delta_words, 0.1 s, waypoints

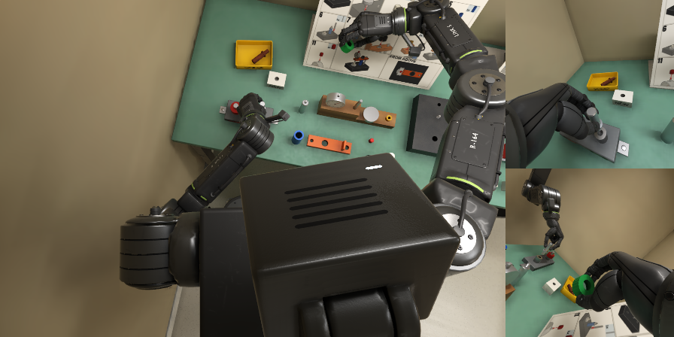R 259 807 463, -50 86 -1, -86 -50 -1, 28, tips 13 17 105, 20 59 105, 5 57 105, -9 36 47, -18 35 43. L 24 896 316, 35 91 23, 54 1 -84, 9, tips 12 -27 104, 20 -47 105, 6 -48 105, -8 -35 48, -18 -35 43. Base. Camera 1004, 0 99 15, 100 0 0

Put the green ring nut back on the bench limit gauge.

R right 0 tipaway 0 close 16t501514497i499489497m500497499r500499501l501499501 L down 3 near 2 tipaway 0 close 9t503484494i498510496m499506497r500502502l500500500 B501501499
